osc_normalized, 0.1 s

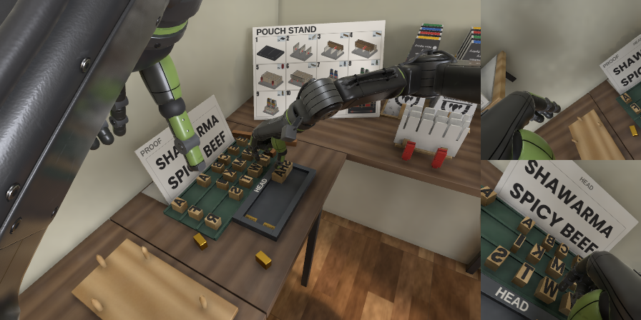R 490 -220 61, 5 0 -100, 100 -3 5, 26, tips 15 18 125, 15 75 125, 7 44 74, -10 40 66, -21 39 59. L 448 116 352, 0 0 -100, -100 0 0, 96, tips 15 12 123, 21 -106 124, 4 -106 125, -13 -107 122, -28 -104 102. Base. Camera 240 256 514, 44 -63 -64, -85 -52 -7

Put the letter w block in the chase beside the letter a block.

[0.059, 0.003, -0.016, 0.000, 0.000, 0.000, 0.47, 0.000, 0.000, 0.000, 0.000, 0.000, 0.000, 0.000, 0.000, 0.000, 0.000, 0.000, 0.000, 0.000, 0.000, 0.000, 0.000, 0.000, 0.000, 0.000, 0.000, 0.000, -1.00, 0.000, 0.000, 0.000, 0.000, 0.000, 0.000, 0.000, 0.000, 0.000, 0.000, 0.000, 0.000, 0.000, 0.000, 0.000, 0.000, 0.000, 0.000]
